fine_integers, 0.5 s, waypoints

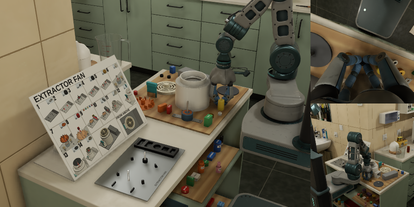R 337 -94 26, 0 0 -100, 40 91 0, 13, tips 0 -15 157, 16 0 157, 0 17 157, -16 0 157. Base. Camera -175 1286 797, 46 -75 -47, -86 -51 -1
33733,-9439,2589,-6484,-30720,-24,1275,0,-1455,15729,1575,0,15738,0,1721,15704,-1589,0,15733,0,0,0

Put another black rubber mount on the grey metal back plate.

33517,-9392,4828,-6494,-30779,71,47,0,-513,15186,30,0,14879,0,280,14948,-44,0,14874,-2,0,1
